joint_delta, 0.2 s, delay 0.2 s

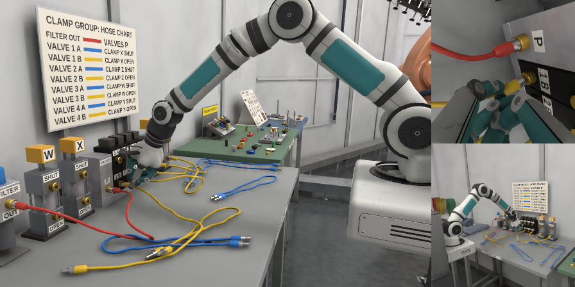R joints -3 42 89 6 21 62, 777 49 58, 48 6 -88, 39 -91 15, 16, tips 0 -11 147, -20 7 93, 17 23 146, -7 5 146, 12 4 124. Torso joints 670. Base. Camera 159 806 393, 40 -89 -22, -91 -41 1

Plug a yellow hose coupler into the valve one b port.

R500509486499502501485t500514491i500500501m500500500r504500499l500500500 B500500500
